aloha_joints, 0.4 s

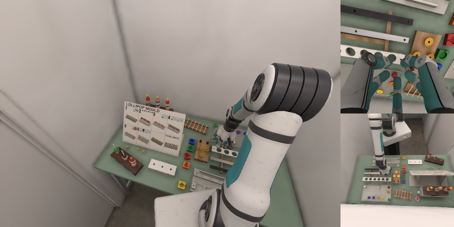R joints 28 21 125 1 34 -50, 433 -197 144, 0 1 -100, 94 35 0, 34, tips 0 -28 146, 23 -7 146, 14 19 146, -14 19 146, -23 -7 146. Torso joints 780. Base. Camera 22 175 878, 69 -10 -72, -14 -99 0
[0.493, 0.375, 2.179, 0.016, 0.591, -0.868, 0.22, 0.000, -0.028, 0.146, 0.023, -0.007, 0.146, 0.014, 0.019, 0.146, -0.014, 0.019, 0.146, -0.023, -0.007, 0.146, 0.780, 0.000, 0.000, 0.000]

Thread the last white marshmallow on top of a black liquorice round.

[0.686, 0.510, 2.001, 0.002, 0.630, -1.048, 0.23, 0.000, -0.026, 0.147, 0.024, -0.008, 0.147, 0.015, 0.021, 0.147, -0.016, 0.021, 0.147, -0.025, -0.008, 0.147, 0.780, 0.000, 0.000, 0.000]
